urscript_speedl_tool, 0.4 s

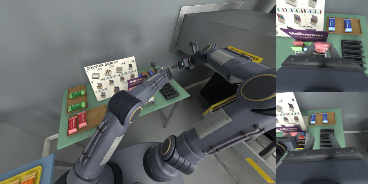R 270 367 562, -33 71 62, 89 2 45, 52. L 75 481 545, -33 70 63, 91 6 41, 49. Base. Camera 1533, 0 75 66, 100 0 0

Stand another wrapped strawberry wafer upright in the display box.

speedl(in_tool([0.000, 0.000, 0.000, 0.00, 0.00, 0.00]), a=5) # right
rq_move(134) # right
speedl(in_tool([-0.059, 0.002, 0.061, 0.00, 0.00, 0.00]), a=5) # left
rq_move(164) # left
set_base([0.000, 0.000, 0.000])
